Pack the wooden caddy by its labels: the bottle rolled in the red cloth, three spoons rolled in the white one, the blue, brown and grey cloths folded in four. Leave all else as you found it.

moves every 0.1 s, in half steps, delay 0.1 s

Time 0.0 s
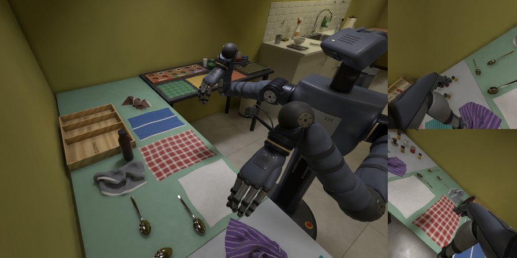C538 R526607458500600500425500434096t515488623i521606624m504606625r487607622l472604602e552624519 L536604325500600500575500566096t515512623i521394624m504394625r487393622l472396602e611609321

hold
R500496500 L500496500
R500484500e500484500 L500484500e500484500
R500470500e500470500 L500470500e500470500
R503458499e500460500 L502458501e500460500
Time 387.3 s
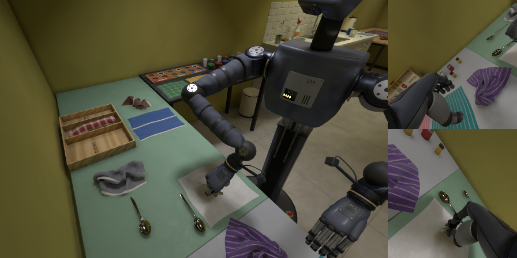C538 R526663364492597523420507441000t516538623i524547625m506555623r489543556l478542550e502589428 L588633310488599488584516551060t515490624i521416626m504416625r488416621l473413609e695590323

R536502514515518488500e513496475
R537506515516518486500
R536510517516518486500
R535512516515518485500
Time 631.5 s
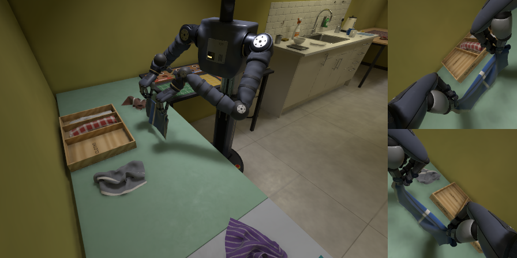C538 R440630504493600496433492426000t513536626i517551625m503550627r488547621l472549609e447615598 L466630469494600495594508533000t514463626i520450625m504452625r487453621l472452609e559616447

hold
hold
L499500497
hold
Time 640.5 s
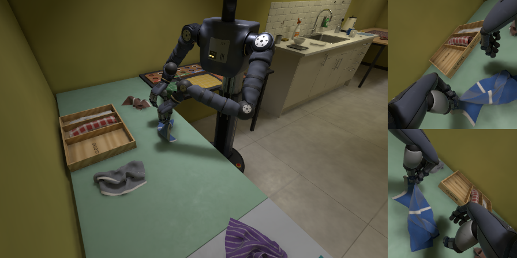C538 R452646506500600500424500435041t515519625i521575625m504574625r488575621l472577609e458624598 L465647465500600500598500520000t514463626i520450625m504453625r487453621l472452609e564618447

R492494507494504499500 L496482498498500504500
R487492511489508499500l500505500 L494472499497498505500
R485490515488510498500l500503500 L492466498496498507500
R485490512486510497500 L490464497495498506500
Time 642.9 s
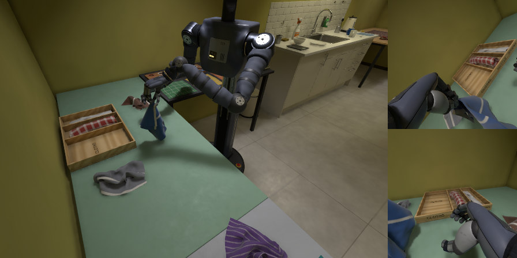C538 R438643505490572431401484497056t515511625i521582625m504582625r488583621l473585609e496629612 L450611457478596486595525520000t514463626i520450625m504453625r487453621l472452609e551605442

R502502496492506498500 L500494500
R501502498 L500496500499500502500
hold
R500500500
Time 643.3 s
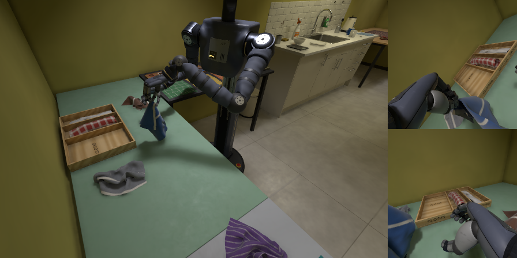C538 R438643504489569428401485501056t515511625i521582625m504582625r488583621l473585609e499630611 L450609457477596485594526520000t514463626i520450625m504453625r487453621l472452609e551605442

hold
hold
hold
hold
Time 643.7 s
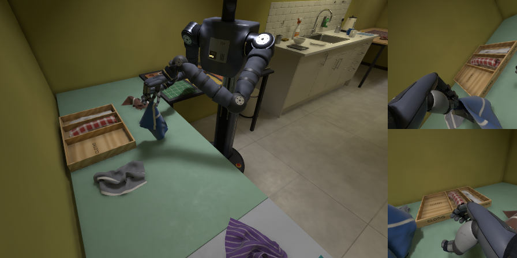C538 R438643504489569428401485501056t515511625i521582625m504582625r488583621l473585609e499630611 L449610457476596485594526520000t514463626i520450625m504453625r487453621l472452609e551605442

hold
hold
hold
hold
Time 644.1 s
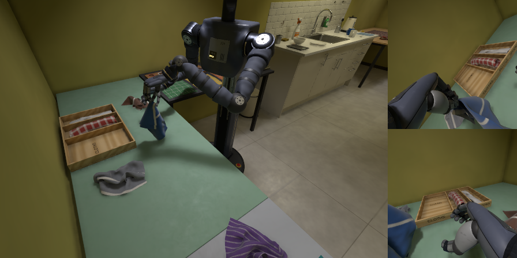C538 R438643504489569428401485501056t515511625i521582625m504582625r488583621l473585609e499630611 L449610457477596485594526520000t514463626i520450625m504453625r487453621l472452609e551605442

hold
hold
hold
hold
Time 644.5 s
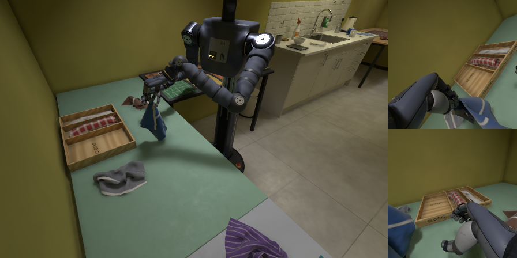C538 R438643504489569428401485501056t515511625i521582625m504582625r488583621l473585609e499630611 L449610457477596485594526520000t514463626i520450625m504453625r487453621l472452609e551605442

hold
hold
hold
hold
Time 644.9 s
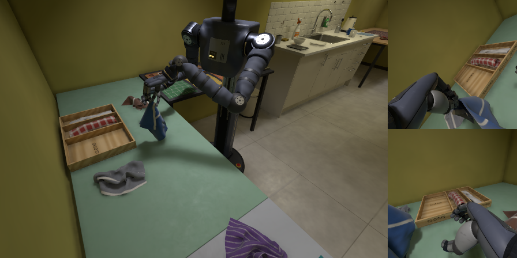C538 R438643504489569428401485501056t515511625i521582625m504582625r488583621l473585609e499630611 L449610457477596485594526520000t514463626i520450625m504453625r487453621l472452609e551605442

hold
hold
hold
hold
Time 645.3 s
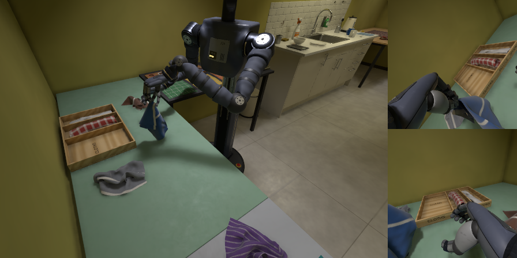C538 R438643504489569428401485501056t515511625i521582625m504582625r488583621l473585609e499630611 L449610457477596485594526520000t514463626i520450625m504453625r487453621l472452609e551605442

hold
hold
hold
hold
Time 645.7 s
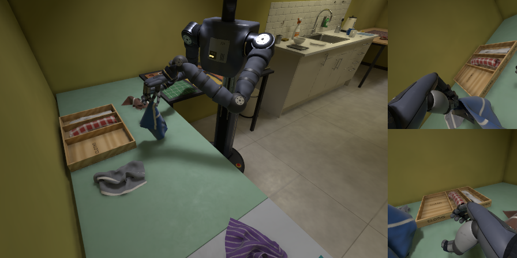C538 R438643504489569428401485501056t515511625i521582625m504582625r488583621l473585609e499630611 L449610457477596485594526520000t514463626i520450625m504453625r487453621l472452609e551605442

hold
hold
hold
hold
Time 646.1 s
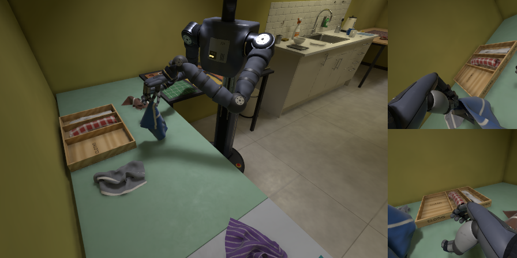C538 R438643504489569428401485501056t515511625i521582625m504582625r488583621l473585609e499630611 L449610457477596485594526520000t514463626i520450625m504453625r487453621l472452609e551605442

hold
hold
hold
hold
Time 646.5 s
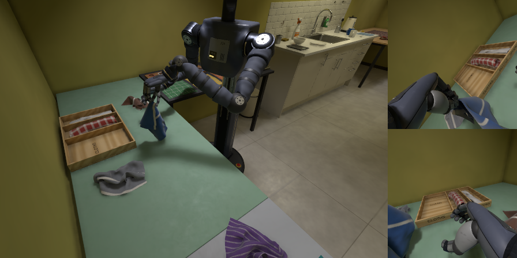C538 R438643504489569428401485501056t515511625i521582625m504582625r488583621l473585609e499630611 L449610457477596485594526520000t514463626i520450625m504453625r487453621l472452609e551605442

hold
L500494500
L499486502
L497478505499500502500
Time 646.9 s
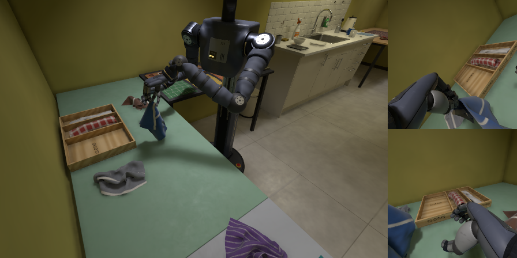C538 R438643504489569428401485501056t515511625i521582625m504582625r488583621l473585609e499630611 L449609457477596485594526520000t514463626i520450625m504453625r487453621l472452609e550605441

L496474507
L497472505499500502500
L497470505
L495470504497500501500
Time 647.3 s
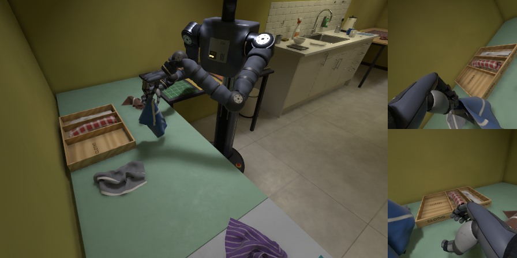C538 R438643504489569428401485501056t515511625i521582625m504582625r488583621l473585609e499630611 L449603458475596484594527520000t514463626i520450625m504453625r487453621l472452609e547602441

L495472504
L497472505499500502500
L496472507
L497472505499500502500
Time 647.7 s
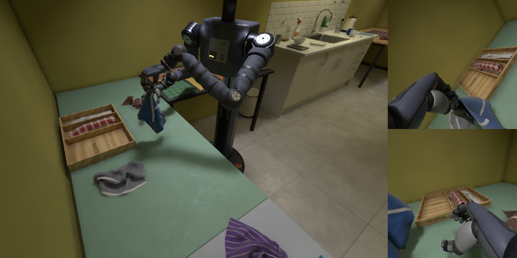C538 R438643504489569428401485501056t515511625i521582625m504582625r488583621l473585609e499630611 L448597460474595483594529520000t514463626i520450625m504453625r487453621l472452609e544599441

L497470505498500504500
L497470505
L497472505499500502500
L495472506
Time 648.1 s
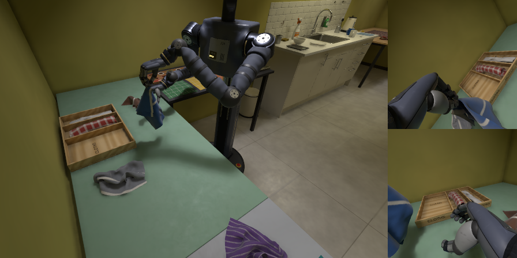C538 R438643504489569428401485501056t515511625i521582625m504582625r488583621l473585609e499630611 L447589461473595482593531519000t514463626i520450625m504453625r487453621l472452609e541596441

L495472504499500502500
L497474505
L497478505499500502500
L498482504e493484496
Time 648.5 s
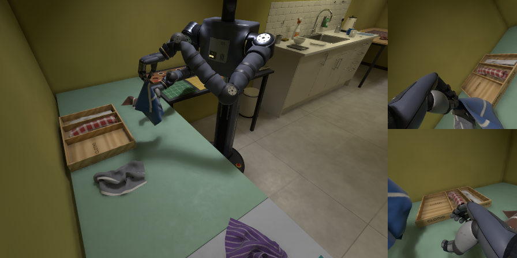C538 R438643504489569428401485501056t515511625i521582625m504582625r488583621l473585609e499630611 L446584462472594482593532519000t514463626i520450625m504453625r487453621l472452609e539593442

L499488502
hold
hold
hold
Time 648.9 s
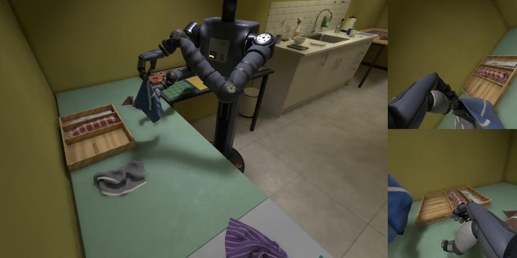C538 R438643504489569428401485501056t515511625i521582625m504582625r488583621l473585609e499630611 L446582462472594482593532519000t514463626i520450625m504453625r487453621l472452609e538591441

hold
hold
hold
hold
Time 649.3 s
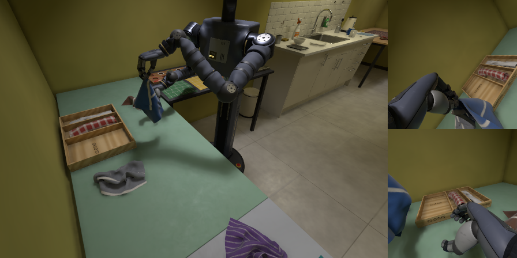C538 R438643504489569428401485501056t515511625i521582625m504582625r488583621l473585609e499630611 L446582462471594482593532519000t514463626i520450625m504453625r487453621l472452609e538591441

hold
hold
hold
hold
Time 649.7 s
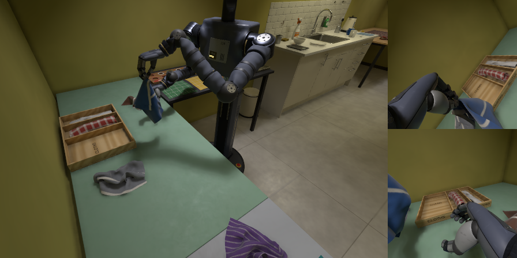C538 R438643504489569428401485501056t515511625i521582625m504582625r488583621l473585609e499630611 L446582462471594482593532519000t514463626i520450625m504453625r487453621l472452609e538591441

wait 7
Re497498501
Re474492511
Re441482523
Re422472529
Re415468524
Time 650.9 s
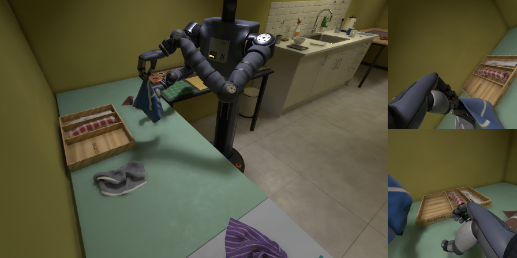C538 R438643504489569428401485501056t515511625i521582625m504582625r488583621l473585609e489626615 L446582462471594482593532519000t514463626i520450625m504453625r487453621l472452609e538591441

Re414464518
Re414462514
R501498498e416458506
R501500498500500500500e417456499
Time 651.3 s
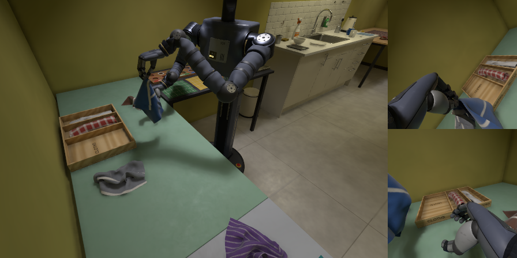C538 R438643504488569428401485501056t515511625i521582625m504582625r488583621l473585609e470618619 L446582462471594482593532519000t514463626i520450625m504453625r487453621l472452609e538591441

R500500500e420456494
Re424456490
Re429456485
Re435456482
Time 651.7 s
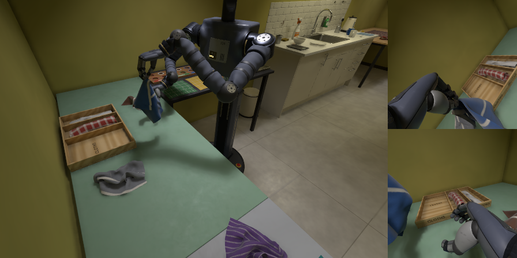C538 R438643504488568428401485502056t515511625i521582625m504582625r488583621l473585609e453608616 L446582462471594482593532519000t514463626i520450625m504453625r487453621l472452609e538591441

R500500500500500500500t500502500r500498500l500498500e448464482
R502502501497502501500t500507500i500497500m500498500e477484488 L500498500500498500500
R504506500496506500500t500501500i500499500m499500500 L500500500500496500500
R510508498494508499500t500507499i500496500m500498500 L502500501500494500500
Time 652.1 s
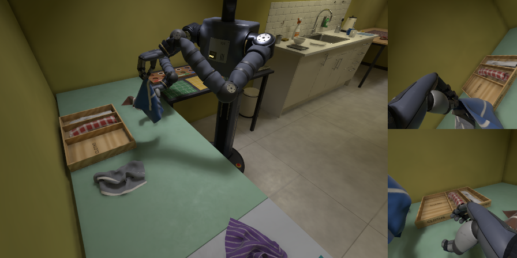C538 R438643504487567427401484503052t515515625i521581625m504581625r488581621l473583609e448605614 L445582462472594481593532520000t514463626i520450625m504453625r487453621l472452609e538591441

R513510498491510500500t500498500i500499500m500499500 L502500501500492500500
R513512496490510502500 L500498500500490500500
R512512495490510502500 L500498500500490500500
R512510495490510502500 L499500502500492500500
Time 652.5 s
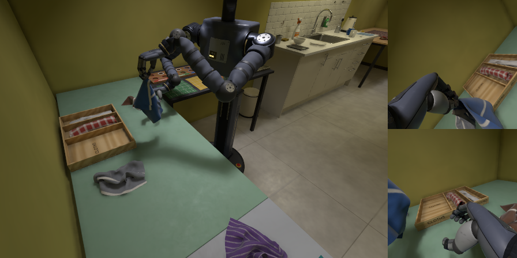C538 R440646503480562424402484513051t515514625i521580625m504580625r488581621l473583609e454612613 L446582462473594480591532527000t514463626i520450625m504453625r487453621l472452609e536591442

R513510493490510502500 L501500503498492499500
R514510491491512500500 L502500501498490499500
R514508491489512499500 L500500500499490502500
R514510491490510502500 L500500500499492502500e496492498
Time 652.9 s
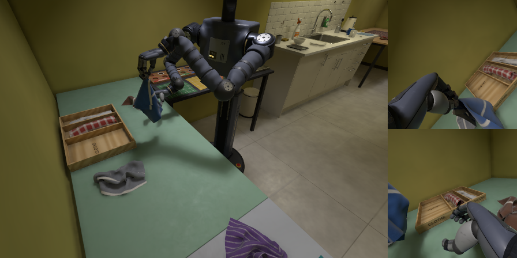C538 R443648501473555421404486522052t515513625i521580625m504580625r488581621l473583609e460619610 L446582462475594477589532533000t514463626i520450625m504453625r487453621l472452609e535590443

R514510491490510502500 L500500500500492500500e497484494
R512508490490512502500 L500498500500490500500e497482494
R513506489491510500500 L500498500500490500500e496482495
R514506487491510500500 L500500500500492500500e496482495
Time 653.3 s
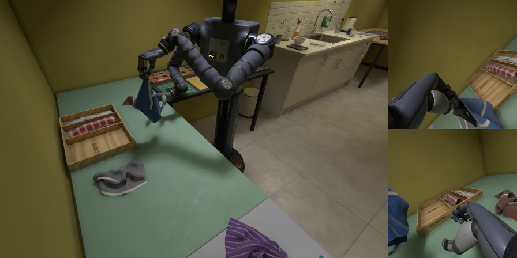C538 R445649499467550420406486530052t515513625i521580625m504580625r488581621l473583609e467625606 L446582462476594475587532538000t514463626i520450625m504453625r487453621l472452609e534586442

R512506486488512501500 L500500500500490500500e496482495
R513504484488510501500 L500500500500490500500e495482497
R516504483490510502500 L500498500500490500500e494482499
R516506482490512502500 L501500503501490498500e494482499
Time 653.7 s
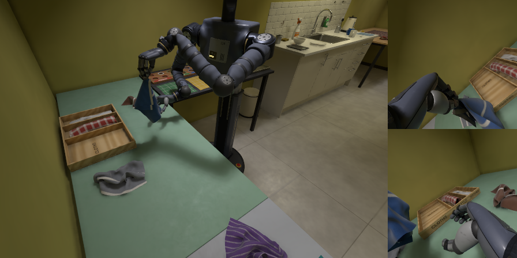C538 R447650496461543419408489538052t515513625i521580625m504580625r488581621l473583609e474630601 L446582462478594474584532544000t514463626i520450625m504453625r487453621l472452609e533583442

R516506479491510500500 L501500503500490500500e495482497
R516504479491510500500 L500500500500488500500e495482497
R517504480490510502500 L498500499500488500500
R517504480490510502500 L499498502500490500500e493480501
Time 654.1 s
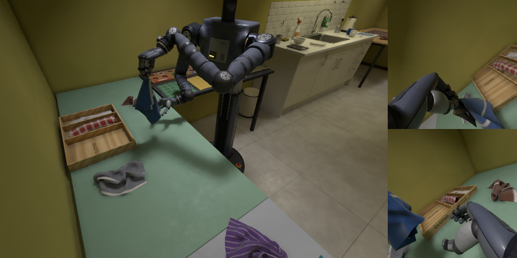C538 R451651491453536420413491548052t515513625i521580625m504580625r488581621l473583609e480635594 L446582462480594472579532552000t514463626i520450625m504453625r487453621l472452609e531579442

R515502481489512499500 L501500503500490500500e494476499
R515502481489512499500 L501498498500488500500e493480501
R515502481490510502500 L501500498500488500500e492482503
R512502481493508501500 L500500500500488500500e492480503
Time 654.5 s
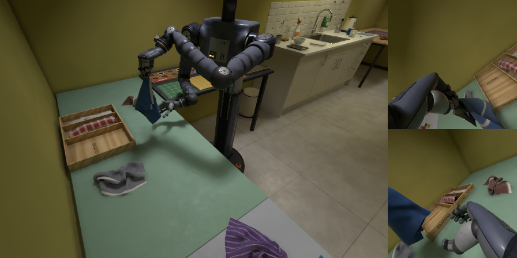C538 R454651486446530421417495556052t515513625i521580625m504580625r488581621l473583609e486638587 L446582462483594470574532559000t514463626i520450625m504453625r487453621l472452609e530574442

R509500482493506501500 L499500502500488500500
R507500481495506502500 L499500502500486500500e486478509
R506498480496506500500 L499498502500484500500
R505500482496506500500e499504472 L500498500500486500500e488478510
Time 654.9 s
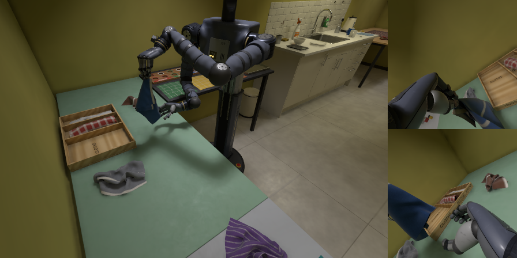C538 R456651483442526423420497559052t515513625i521580625m504580625r488581621l473583609e490640581 L446582462486594469568532565000t514463626i520450625m504453625r487453621l472452609e527570443

R503498481496506500500e492502471 L500500500500486500500
R500498482494504499500e500502475 L500500500500486500500e489480508
R499498484496504500500e504504479 L499500502500490500500
R501498489497504501500 L500498500500492500500e493482505
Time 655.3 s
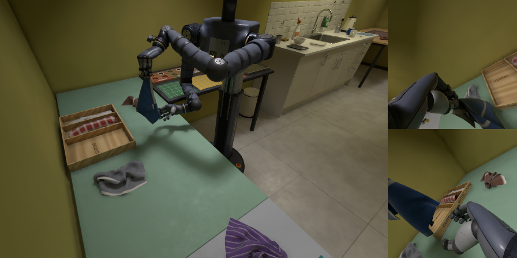C538 R456651479439523424422500563052t515513625i521580625m504580625r488581621l473583609e489640575 L446582462489594468561532572000t514463626i520450625m504453625r487453621l472452609e525566445

R501500494 L500500500500494500500e497480501
R499500497
hold
hold
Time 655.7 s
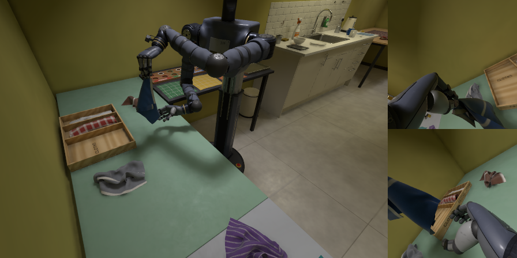C538 R456651478438523425423500564052t515513625i521580625m504580625r488581621l473583609e490640574 L446582462490594467559532574000t514463626i520450625m504453625r487453621l472452609e525564445

hold
hold
hold
hold
